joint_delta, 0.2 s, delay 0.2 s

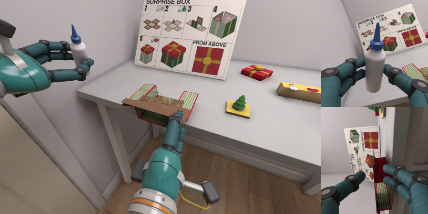R joints 24 9 -72 94 -73 -95 -89, 403 -37 39, 96 -29 0, 0 0 -100, 30, tips 0 -24 146, 12 23 147, -12 23 146. L joints 6 28 -9 121 31 -26 68, 508 185 150, 90 -42 -9, -42 -84 -34, 25, tips 0 22 145, 12 -20 147, -12 -21 146. Torso joints 484. Base. Head 0 38. Camera 194 0 252, 79 0 -62, 0 -100 0

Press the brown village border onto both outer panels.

R496491493497492495498501t500500500i500500500m500500500 L500500500500500500500485t500494498i500506498m500503499 B500500500
